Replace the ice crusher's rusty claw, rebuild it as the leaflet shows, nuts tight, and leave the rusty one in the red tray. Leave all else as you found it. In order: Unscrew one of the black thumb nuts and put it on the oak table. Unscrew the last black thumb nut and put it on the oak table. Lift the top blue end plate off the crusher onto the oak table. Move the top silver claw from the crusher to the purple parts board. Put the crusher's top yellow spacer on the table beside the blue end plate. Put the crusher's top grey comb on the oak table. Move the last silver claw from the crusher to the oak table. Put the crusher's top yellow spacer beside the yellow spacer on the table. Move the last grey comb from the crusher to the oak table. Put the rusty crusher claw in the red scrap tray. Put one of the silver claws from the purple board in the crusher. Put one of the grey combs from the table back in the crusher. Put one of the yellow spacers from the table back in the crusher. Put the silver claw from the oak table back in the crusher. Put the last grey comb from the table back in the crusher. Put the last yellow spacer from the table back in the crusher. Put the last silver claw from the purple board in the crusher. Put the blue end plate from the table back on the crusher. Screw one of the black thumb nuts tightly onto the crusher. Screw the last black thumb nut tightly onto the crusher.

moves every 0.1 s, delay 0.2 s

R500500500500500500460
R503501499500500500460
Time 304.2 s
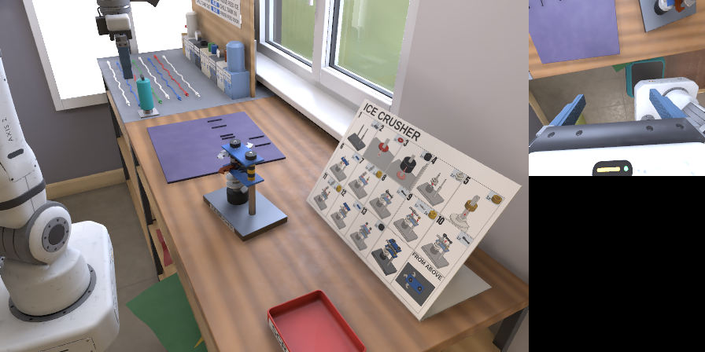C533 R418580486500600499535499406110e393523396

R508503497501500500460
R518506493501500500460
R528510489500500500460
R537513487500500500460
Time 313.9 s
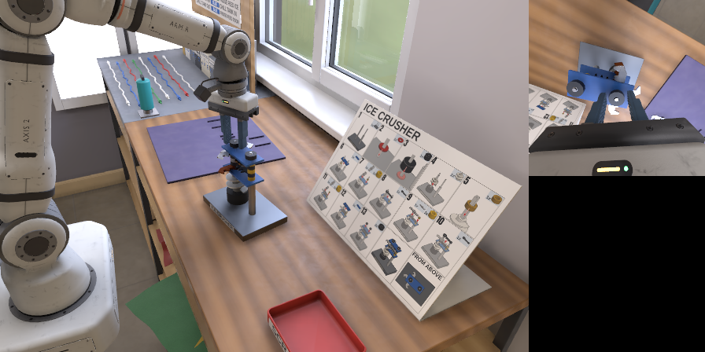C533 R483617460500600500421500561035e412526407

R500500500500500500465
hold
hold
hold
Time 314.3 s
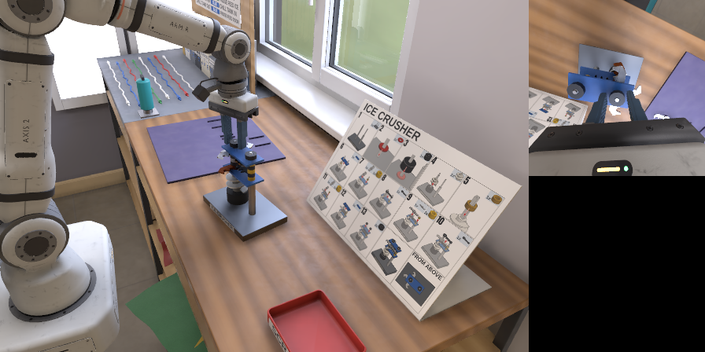C533 R483617460500600500422500563029e412526407

hold
hold
R500500500500487500500
R500500500500466500500
R500500500500451500500
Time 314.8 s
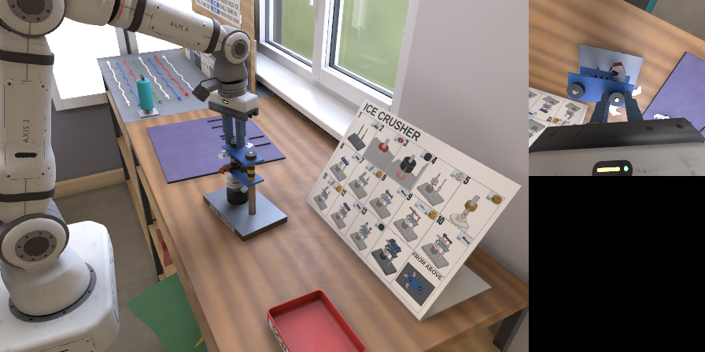C533 R483617460500600500420500561025e412526407

R500500500500446500500
R500500500500445500500
R500500500500446499500
R500500500499446499500
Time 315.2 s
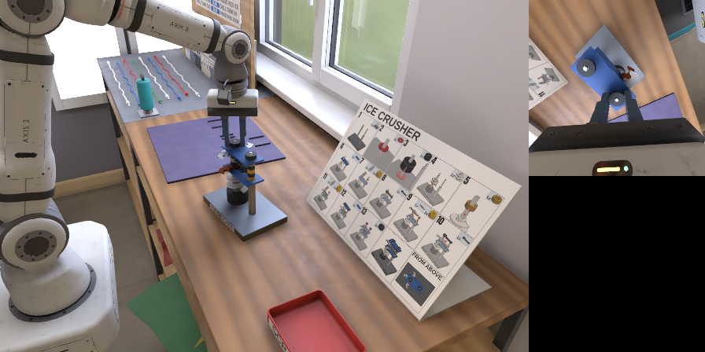C533 R483617460500600500400500493025e412526407

R500500500499445499500
R500500500500445499500
R500500500500446500500
R499500500500446499500
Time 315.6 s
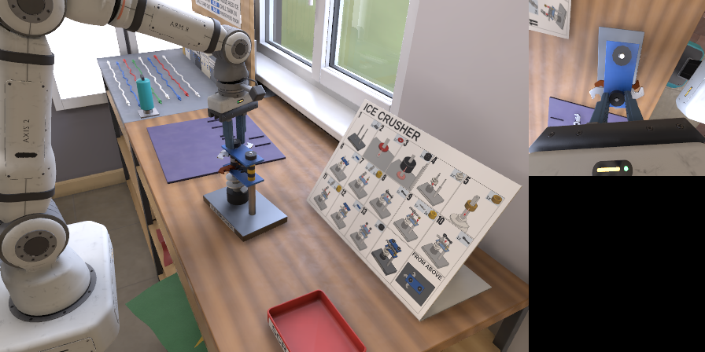C533 R483617460500600500438500422025e412526407

R499499500500445499500
R499499500499445500500
R499499500499446500500
R499499500499446499500
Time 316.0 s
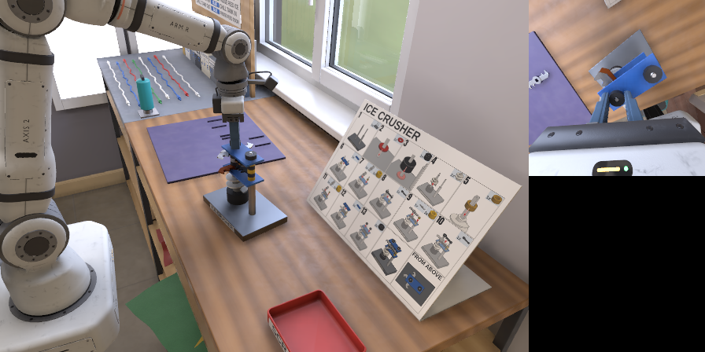C533 R483617460500600500515500401025e412526407

R499500500499445499500
R499500499499445499500
R500500499499445500500
R500500499499446499500
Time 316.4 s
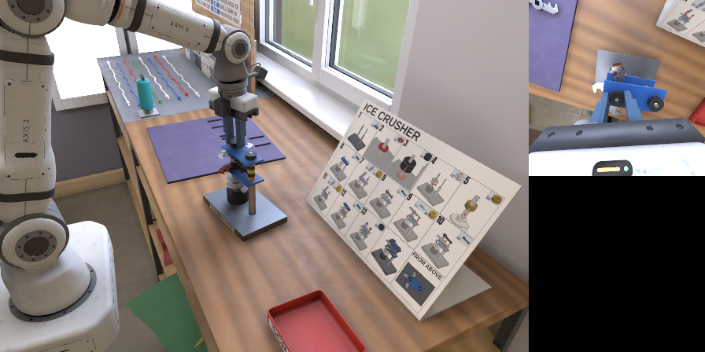C533 R483617460500600500583500444025e412526407

R500500499499446499500
R500499499499445499500
R500499499499445499500
R500499499499446499500
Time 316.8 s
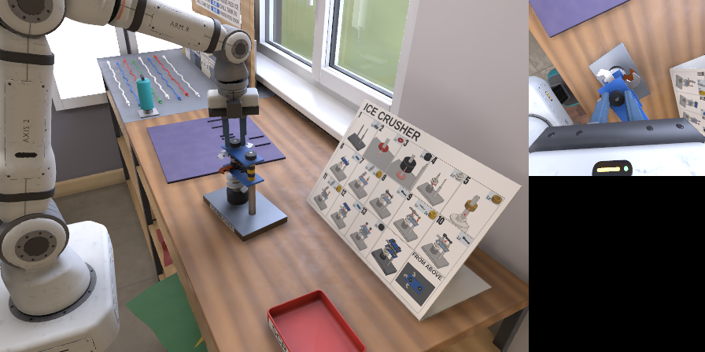C533 R483617460499600500598501522025e412526407

R500499499500446499500
R500499499500445499500
R500499500500445499500
R500499500500445499500
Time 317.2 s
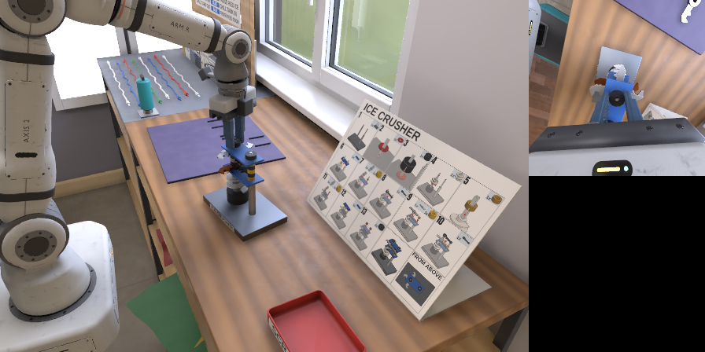C533 R483617460499600500550500586025e412526407

R500500500500446499500
R500500500500458499500
R500500500500479499500
hold
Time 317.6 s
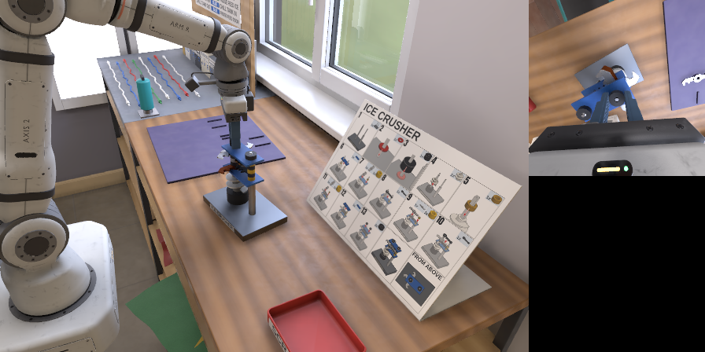C533 R483617460499600500473500596025e412526407

hold
R500500500500500500514
R500500500500500500510
hold
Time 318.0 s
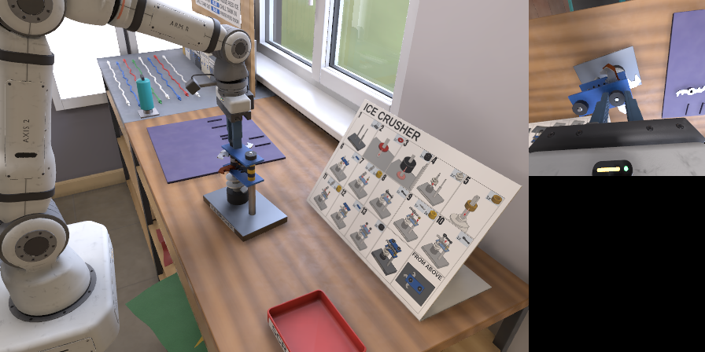C533 R483617460500600500463500593025e412526407

hold
R500499500500504499500
R500499500500523500500
R500500500501544500500
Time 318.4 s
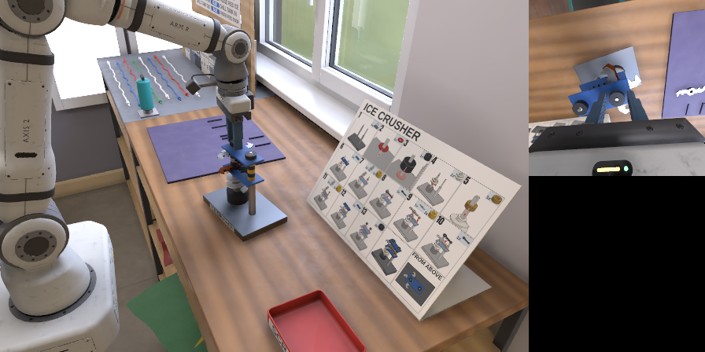C533 R483617460500600500464500593035e412526407

R501500500501553500500
R500500500500554500500
R500500500500554500500
R500500500500554500500
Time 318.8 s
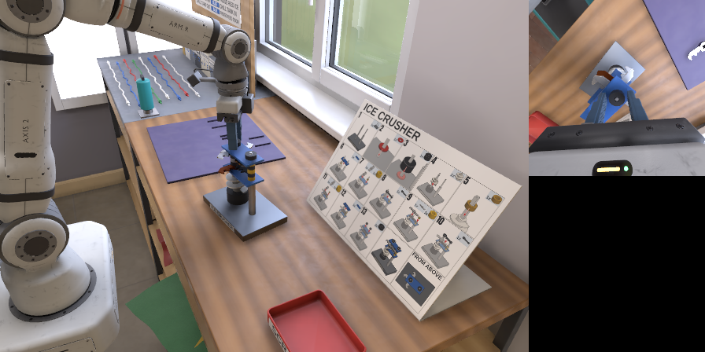C533 R483617460500600500526500596035e412526407

R500499500501555501500
R500500500501555501500
R500500500500554500500
R500500500500554500500
